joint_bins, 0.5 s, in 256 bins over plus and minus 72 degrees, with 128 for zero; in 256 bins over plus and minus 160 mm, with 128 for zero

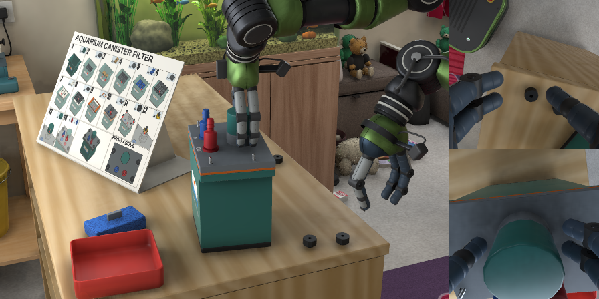R joints -28 35 58 -39 -104 -76, 636 -11 211, 0 0 -100, -14 99 0, 71, tips 0 -44 146, 12 44 146, -12 43 147. L joints -34 -15 106 -38 -74 -111, 403 94 121, 1 0 -100, 87 50 0, 40, tips 0 30 146, 12 -28 146, -12 -28 147. Torso joints 845. Base. Camera 666 1128 672, 0 -92 -40, -100 0 -2

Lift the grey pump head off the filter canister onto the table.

128 128 128 128 128 128 135 128 131 128 128 125 127 128 124 128 128 128 128 128 128 128 82 128 128 128 128 128 128 128 128 128 128 128 128 128
